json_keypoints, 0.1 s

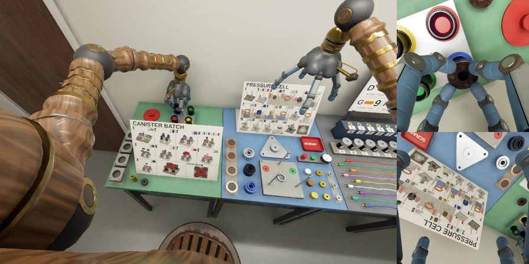R 748 -218 1236, 0 0 -100, 0 100 0, 195, tips 0 -110 179, 109 0 179, 0 109 179, -109 0 179. L 777 377 939, -10 16 -98, -58 80 18, 38, tips 0 26 177, 29 2 175, 0 -32 178, -29 2 176. Base. Camera 103 18 1722, 54 18 -82, 31 -95 0
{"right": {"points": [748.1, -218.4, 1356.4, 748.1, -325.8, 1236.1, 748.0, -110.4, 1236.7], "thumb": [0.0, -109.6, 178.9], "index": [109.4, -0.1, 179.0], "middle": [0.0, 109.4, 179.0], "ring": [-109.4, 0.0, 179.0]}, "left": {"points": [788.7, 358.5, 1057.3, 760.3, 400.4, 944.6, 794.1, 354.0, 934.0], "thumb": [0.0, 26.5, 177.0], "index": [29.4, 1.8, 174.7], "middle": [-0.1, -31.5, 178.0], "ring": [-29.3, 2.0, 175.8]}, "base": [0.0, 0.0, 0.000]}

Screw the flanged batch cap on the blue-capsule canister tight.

{"right": {"points": [749.9, -216.8, 1355.9, 749.8, -324.5, 1235.9, 749.7, -109.1, 1235.9], "index": [109.3, -0.1, 179.0], "middle": [0.0, 109.3, 179.0], "ring": [-109.3, -0.1, 179.0]}, "left": {"points": [781.1, 366.8, 1029.3, 755.7, 402.6, 915.5, 780.9, 367.9, 907.3], "thumb": [0.0, 6.9, 165.9], "index": [3.1, 0.1, 161.4], "middle": [-0.2, 1.2, 159.6], "ring": [-1.0, 0.2, 160.9]}}
